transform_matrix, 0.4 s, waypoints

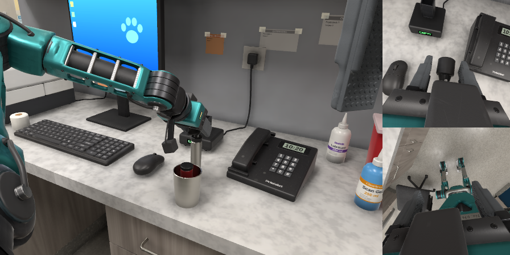R 344 42 378, 0 0 -100, 0 -100 0, 94. L 401 571 152, 54 54 -64, 71 -71 0, 52. Camera 187 -40 423, 29 88 -39, 95 -30 2
right matrix: 1.000 0.001 0.000 0.344 0.001 -1.000 0.000 0.042 0.000 0.000 -1.000 0.378; gripper: 0.094
left matrix: 0.457 0.708 0.539 0.401 0.453 -0.706 0.544 0.571 0.765 -0.004 -0.643 0.152; gripper: 0.052

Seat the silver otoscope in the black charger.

left matrix: 0.455 0.709 0.538 0.404 0.454 -0.705 0.545 0.574 0.766 -0.004 -0.643 0.148
